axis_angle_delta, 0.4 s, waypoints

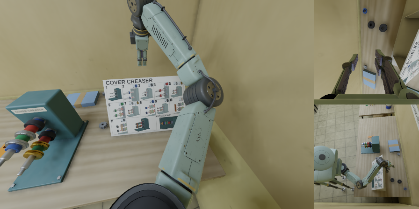R 832 -53 330, 50 3 -87, -87 2 -50, 46. Base. Head -12 40. Camera 240 -17 505, 75 -15 -65, -20 -98 0

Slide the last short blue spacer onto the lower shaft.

position: -0.1 0.0 0.1; rotation: -0.42 -0.87 -0.27 0.1
base: 3.6 -1.9 -0.6
